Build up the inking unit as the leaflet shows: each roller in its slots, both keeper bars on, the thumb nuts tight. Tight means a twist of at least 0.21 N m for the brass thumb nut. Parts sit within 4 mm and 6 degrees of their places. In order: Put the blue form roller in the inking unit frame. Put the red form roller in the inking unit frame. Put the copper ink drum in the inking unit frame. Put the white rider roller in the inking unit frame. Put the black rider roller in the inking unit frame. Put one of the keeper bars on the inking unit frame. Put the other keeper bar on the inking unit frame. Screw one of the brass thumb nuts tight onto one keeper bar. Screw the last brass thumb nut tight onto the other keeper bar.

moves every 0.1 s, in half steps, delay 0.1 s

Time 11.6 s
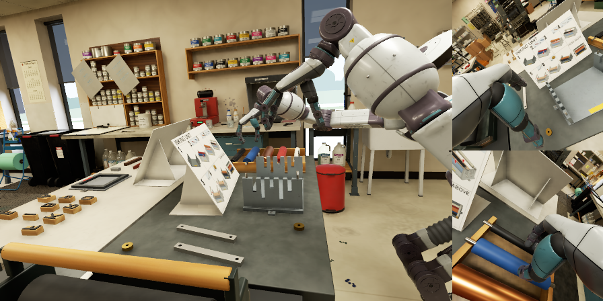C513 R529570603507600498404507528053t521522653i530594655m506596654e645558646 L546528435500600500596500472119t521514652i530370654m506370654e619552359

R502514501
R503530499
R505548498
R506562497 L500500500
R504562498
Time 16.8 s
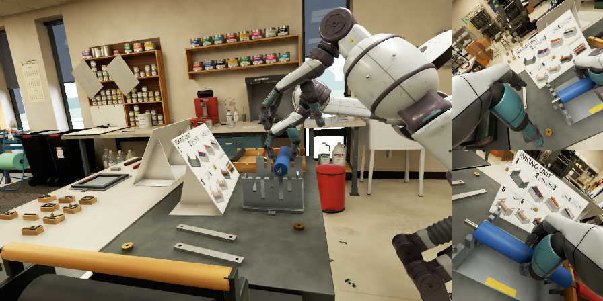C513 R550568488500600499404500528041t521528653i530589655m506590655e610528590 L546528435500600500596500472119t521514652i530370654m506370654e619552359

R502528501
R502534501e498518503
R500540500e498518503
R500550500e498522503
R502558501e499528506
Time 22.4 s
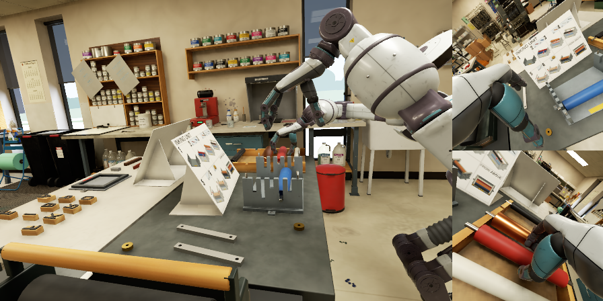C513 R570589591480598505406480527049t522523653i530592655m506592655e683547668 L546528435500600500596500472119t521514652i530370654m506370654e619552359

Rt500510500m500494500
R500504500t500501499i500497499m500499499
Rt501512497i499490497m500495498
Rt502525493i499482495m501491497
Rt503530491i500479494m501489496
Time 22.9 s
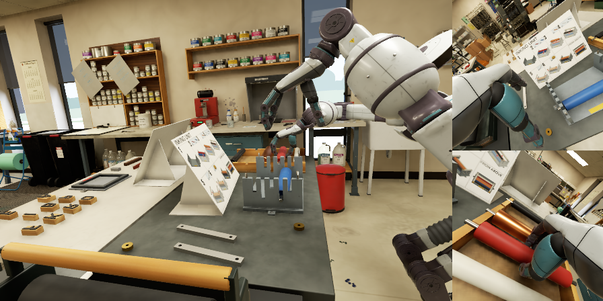C513 R570591591480598505406479527038t522529653i530588654m506588654e683549668 L546528435500600500596500472119t521514652i530370654m506370654e619552359

Ri500479494
R502498501t503531491i500477493m500487496
R500488500
R501472498
R496444491501500498500e483468493
R492422477500500496500
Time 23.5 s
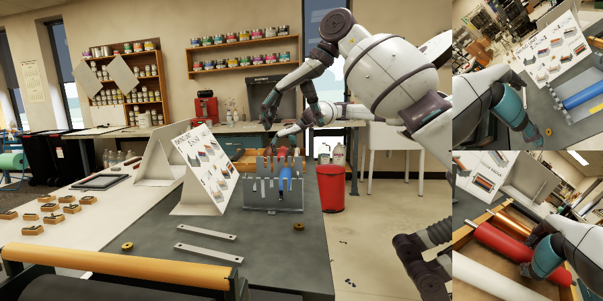C513 R570589591480598505406480527037t522529653i530586654m506587654e683548668 L546528435500600500596500472119t521514652i530370654m506370654e619552359

R480412450497500489500
R472422424495500481500
R465428409494500478500e391450441
R462434405494500478500e395444434
R462442405494500478500e397450426
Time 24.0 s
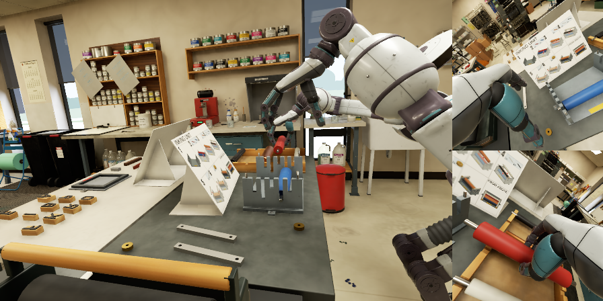C513 R564569574494600501404494527037t522529653i531586654m506587654e659534656 L546528435500600500596500472119t521514652i530370654m506370654e619552359

R462452400494500478500e400458420
R462464398494500478500e404466413 Le500500500
R459474394494500478500e407470408
R459482394494500478500e414478405
R461492395494500478500e419488403
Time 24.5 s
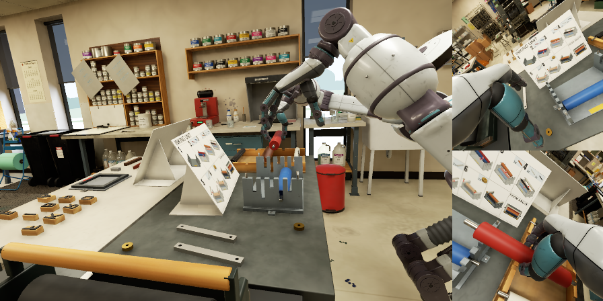C513 R554560547515599495405516527037t522529653i531586654m506587654e634526633 L546528435500600500596500472119t521514652i530370654m506370654e619552360

R461496395493500480500e426492400
R459498394493500480500e432494397
R457498393495500481500e436494390
R457498393495500481500e440496383
R459506394493500480500e447500383
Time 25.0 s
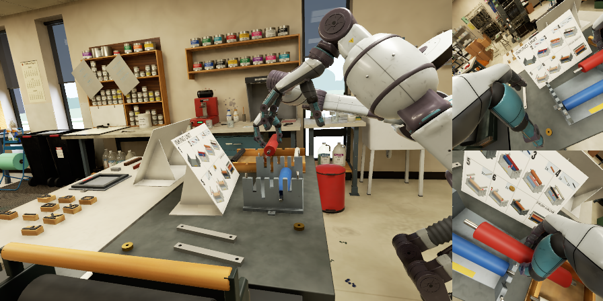C513 R545560522533594490410535526037t522529653i531586654m506587654e619525610 L546528435500600500596500472119t521514652i530370654m506370654e619552359

R460514397493500480500e454506382
R465524409495500481500e462514389
R471532421495500484500e470522403
R479530444495500488500e483516433
R487522470497502494500e492502461 Le501502498
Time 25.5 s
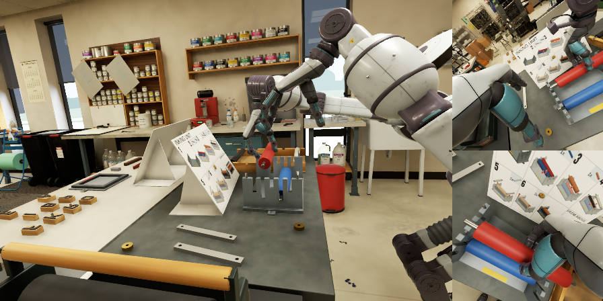C513 R536566494552584485419554523037t522529653i531586654m506587654e607529577 L546528435500600500596500472119t521514652i530370654m506370654e619552359

R494506490e500492488
R500496500499500502500e499492497
Re500496500
hold
R500500500
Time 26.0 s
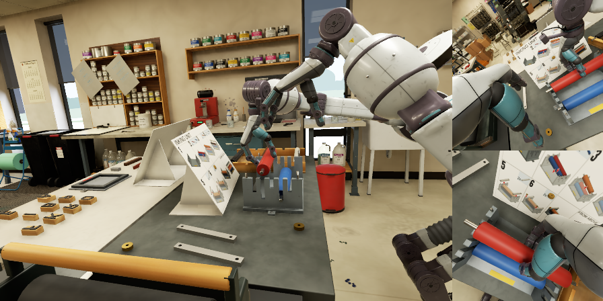C513 R534568492553583484420556523037t522529653i531586654m506587654e607528575 L546528435500600500596500472119t521514652i530370654m506370654e619552359

R498506499e501496498 Le501500498
R496512500e501490498
R497520501e503490499 Le505496496
R498526499e501498503
R500534500500500500500e498510503
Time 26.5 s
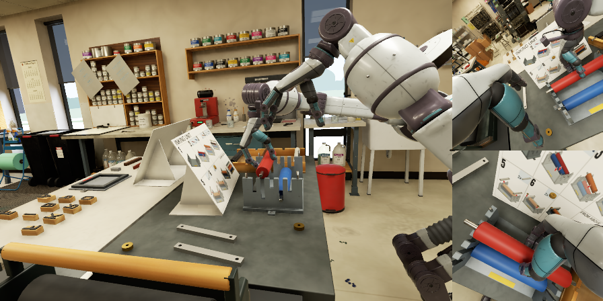C513 R534572492553583484420556523037t522529653i531586654m506587654e607527576 L546528435500600500596500472119t521514652i530370654m506370654e620551359

R499538502e497522505
R499548502e496528507
R499556502e496530507
R499552502e497526505
R497538501e500516504
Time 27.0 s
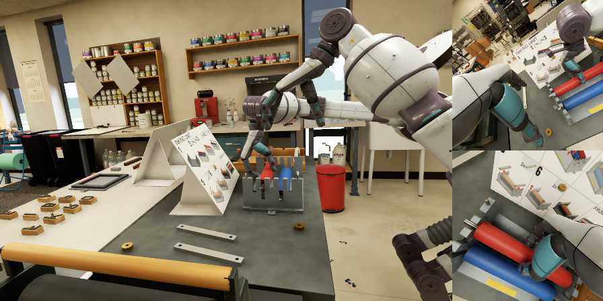C513 R534585492554583485420556523037t522529653i531586654m506587654e606534577 L546528435500600500596500472119t521514652i530370654m506370654e619552359

R499528502
R501522503t502525493i499484496m500491497
R500510500t501508498i500494499m500497499
R500498500t500499500i501500500m500501500
Ri500501500
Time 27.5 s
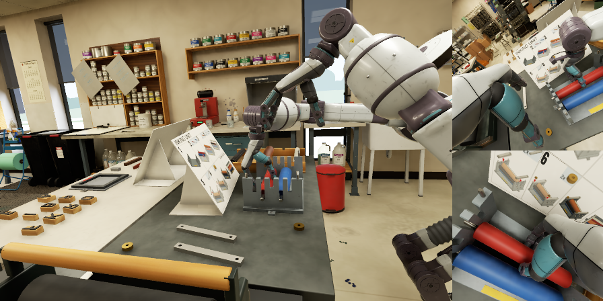C513 R534591492553583484420556523039t522528653i531587654m505587654e606536578 L546528435500600500596500472119t521514652i530370654m506370654e619552359

Rm500501500
Rt500500499i500501500m500501500
Rt500498500i500502500m500503500
R500498500t500497500i500503500m500503500
R493488501m500502500
R485476503i500501500
R473454510
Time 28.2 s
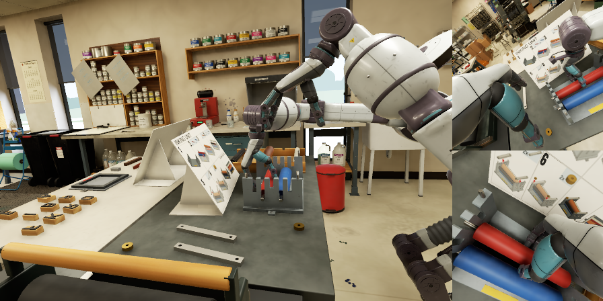C513 R533589492553583484420556523047t522524653i531592655m505592655e606535577 L546528435500600500596500472119t521514652i530370654m506370654e619552359

R467438522502500501500t500498500i499502500m500502500
R481428546503500506500t500495500i499505500m500505500e509456517
R502432573504500514500t500492500i499509500m500508500e522454570
R519432591505500516500t500493500m500507500e530458597
R525434597505500516500e537462601
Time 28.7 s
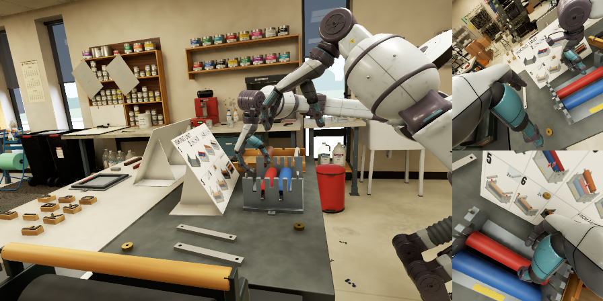C513 R529573504548587486417550524060t522518653i530599655m505598655e610525586 L546528434500600500596500472119t521514652i530370654m506370654e620552359

R525438597505500516500e542464600
R523444598505500516500e548466598
R525464602505500515500e550480598
R527478610505500516500e554488600
R529500615503500515500e559500603
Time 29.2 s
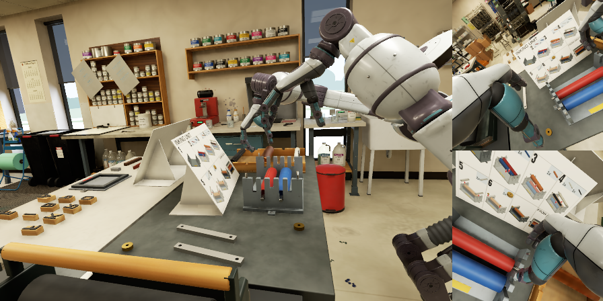C513 R534560527535593490410536526065t522515653i529601655m505601655e620518608 L546528435500600500596500472119t521514652i530370654m506370654e620552359

R527510614503500515500
R527516614505500515500
R526520612505500515500
R527520610505500516500e575516586
R528520608505500516500
